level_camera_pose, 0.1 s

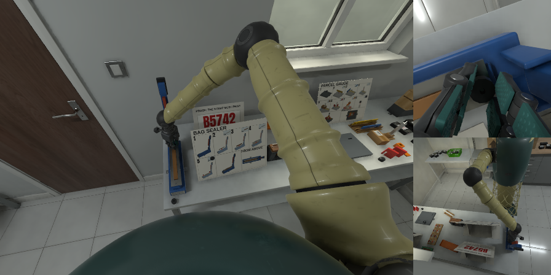R -198 739 590, -3 99 13, 43 -11 90, 23. Base. Head -8 49. Camera 847, 0 76 65, 100 0 0
R451685397497599513543489590023 B500500500 E500500

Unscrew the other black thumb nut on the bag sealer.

R451685397497599513499487599018 E499499
